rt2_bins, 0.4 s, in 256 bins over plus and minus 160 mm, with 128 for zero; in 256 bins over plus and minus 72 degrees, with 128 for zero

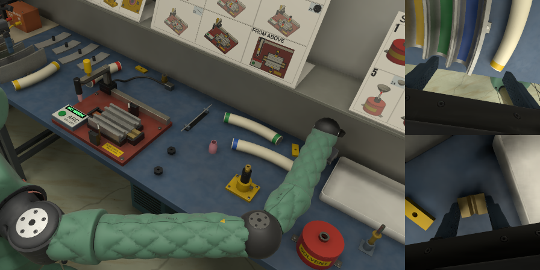R 944 -663 18, 25 -4 -97, -16 -99 0, 43. L 507 651 167, 0 0 -100, 0 -100 0, 110. Camera -112 -808 992, 62 40 -68, 60 -79 8

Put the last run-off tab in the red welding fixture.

0 124 150 160 126 116 135 168 128 128 128 128 128 128 0
